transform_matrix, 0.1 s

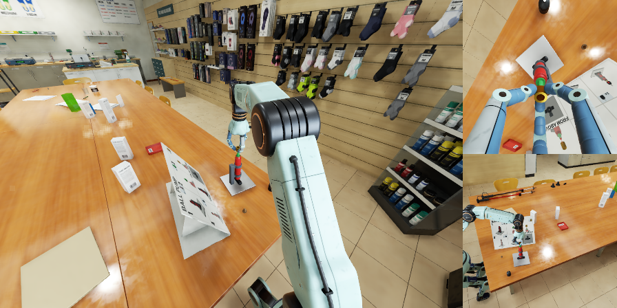R 484 -274 237, 0 0 -100, -14 99 0, 16, tips 0 -14 146, 14 8 146, -14 8 146. Base. Camera 48 152 650, 61 -53 -59, -66 -75 0
matrix: -0.991 -0.137 -0.003 0.484 -0.137 0.991 0.001 -0.274 0.002 0.001 -1.000 0.237; gripper: 0.016; thumb: 0.000 -0.014 0.146; index: 0.014 0.008 0.146; middle: -0.014 0.008 0.146
base: 0.000 0.000 0.000

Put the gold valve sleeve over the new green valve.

matrix: -0.991 -0.137 -0.003 0.482 -0.137 0.991 0.001 -0.274 0.003 0.002 -1.000 0.227; gripper: 0.001; thumb: 0.000 -0.008 0.143; index: 0.004 0.003 0.141; middle: -0.004 0.003 0.141
